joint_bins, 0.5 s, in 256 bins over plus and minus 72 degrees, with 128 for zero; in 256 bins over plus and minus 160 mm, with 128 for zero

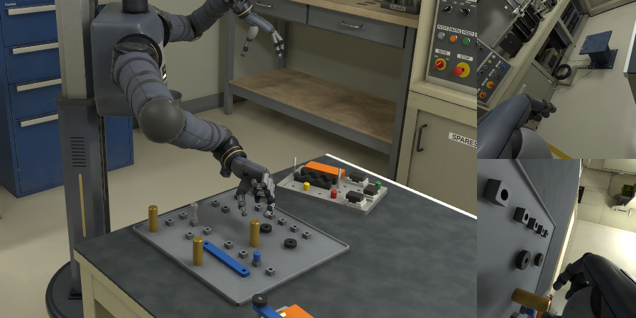R joints 83 76 -124 136 4 -106 56, 373 -462 77, -8 -86 -50, 100 -9 0, 20, tips 15 23 124, 15 72 126, 6 43 74, -10 40 66, -21 39 59. L joints 49 68 -19 136 70 -101 50, 423 293 256, 0 0 -100, -100 0 0, 96, tips 15 12 123, 21 -106 124, 4 -106 125, -12 -107 122, -28 -104 102. Torso joints 562. Base. Camera 275 -1794 802, 4 91 -41, 100 -3 3

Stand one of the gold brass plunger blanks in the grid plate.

119 133 130 121 121 139 129 51 128 128 128 128 128 128 128 128 128 128 128 128 128 128 128 129 128 128 128 128 127 128 255 128 128 128 128 128 128 128 128 128 128 128 128 128 128 128 126 128 128 128
